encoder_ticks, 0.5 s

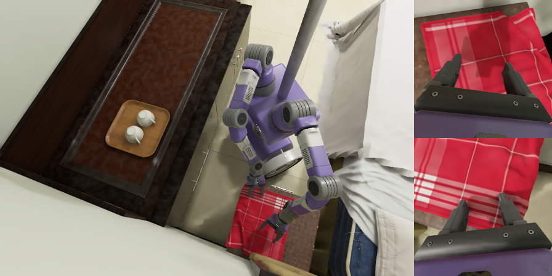R joints -34 110 21 72 24 -24 107, 283 353 19, 21 58 -79, 94 -34 0, 60. L joints 75 65 8 94 137 30 -13, 334 568 46, 62 25 -74, 37 -93 -1, 80. Torso joints 5. Camera 525 489 1478, -9 -37 -93, -90 42 -8
1665,3305,2283,2867,2320,1774,3269,60,2897,2790,2143,3112,3610,2395,1897,80,5

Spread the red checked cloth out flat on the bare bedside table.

1658,3306,2274,2863,2316,1780,3285,60,2981,2810,2145,3124,3460,2421,1919,80,6
